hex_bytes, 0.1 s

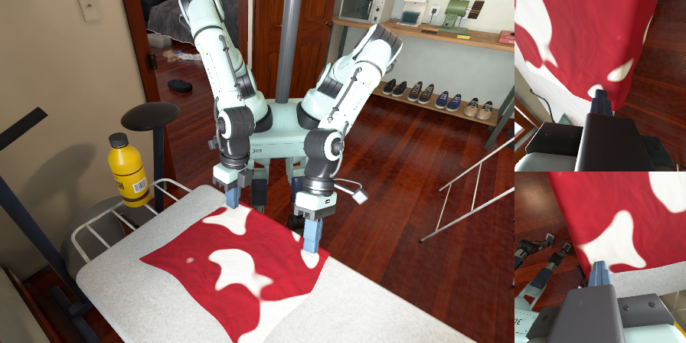R -50 507 507, -6 100 -7, -63 -10 -77, 0. L 133 502 371, -7 86 -51, 67 41 61, 0. Camera 1400, 2 62 78, 100 -3 0

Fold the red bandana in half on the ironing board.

800800800800800800FFF800800800800800800FEF
